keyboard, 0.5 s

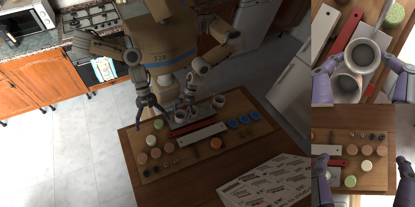R -63 704 382, 19 84 -51, -94 0 -35, 126, tips 0 -74 146, 0 74 147. L 83 876 525, -30 88 -36, -77 0 64, 60, tips 0 38 146, 0 -39 147. Base. Camera 963, -6 82 57, 100 7 0

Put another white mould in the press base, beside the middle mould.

L> z23 thumb 0 30 3 index 0 -32 4
